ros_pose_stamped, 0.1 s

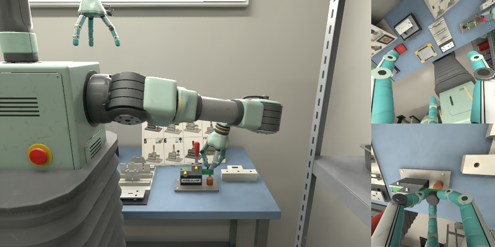R 428 -449 97, 0 26 -97, -50 -84 -22, 22, tips 0 -19 146, 15 9 145, -19 10 147. L 453 -12 584, 0 0 -100, 0 -100 0, 142, tips 0 82 147, 71 -41 147, -71 -41 147. Base. Camera -512 -348 554, 96 0 -28, 0 -100 0
right_pose: {position: {x: 0.4279, y: -0.4485, z: 0.0972}, orientation: {x: -0.958, y: 0.255, z: 0.032, w: 0.125}}
right_gripper: {position: 0.0224}
right_thumb: {thumb_x: 0.0000, thumb_y: -0.0189, thumb_z: 0.1462}
right_index: {index_x: 0.0154, index_y: 0.0085, index_z: 0.1445}
right_middle: {middle_x: -0.0187, middle_y: 0.0096, middle_z: 0.1468}
left_pose: {position: {x: 0.4533, y: -0.0116, z: 0.5836}, orientation: {x: -1.000, y: 0.000, z: 0.001, w: 0.001}}
left_gripper: {position: 0.1421}
left_thumb: {thumb_x: 0.0000, thumb_y: 0.0820, thumb_z: 0.1466}
left_index: {index_x: 0.0711, index_y: -0.0410, index_z: 0.1465}
left_middle: {middle_x: -0.0711, middle_y: -0.0410, middle_z: 0.1465}
base: {forward: 0.0000, left: 0.0000, turn_left: 0.000}

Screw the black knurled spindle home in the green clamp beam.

right_pose: {position: {x: 0.4276, y: -0.4480, z: 0.0980}, orientation: {x: -0.958, y: 0.255, z: 0.034, w: 0.130}}
right_gripper: {position: 0.0074}
right_thumb: {thumb_x: 0.0000, thumb_y: -0.0102, thumb_z: 0.1424}
right_index: {index_x: 0.0063, index_y: 0.0040, index_z: 0.1412}
right_middle: {middle_x: -0.0071, middle_y: 0.0038, middle_z: 0.1416}
left_pose: {position: {x: 0.4529, y: -0.0114, z: 0.5838}, orientation: {x: -1.000, y: 0.000, z: 0.001, w: 0.002}}
base: {forward: 0.0000, left: 0.0001, turn_left: 0.000}
